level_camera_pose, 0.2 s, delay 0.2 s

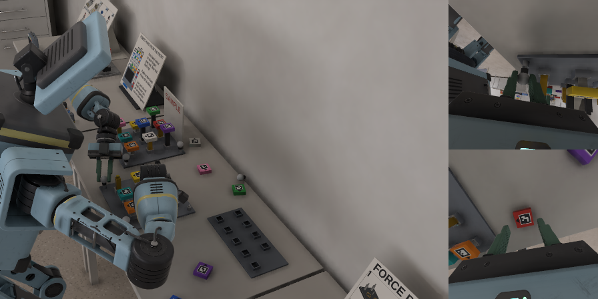R -144 1055 1138, 0 100 0, 35 0 -94, 57. L -347 1068 1413, 4 67 -74, 100 -1 5, 23. Base. Camera 1114, 3 55 84, 100 -6 0
R464764535500600500535500406057 L413767603504567426600499505023 B500500500

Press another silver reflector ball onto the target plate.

L413768603504567426600499505019
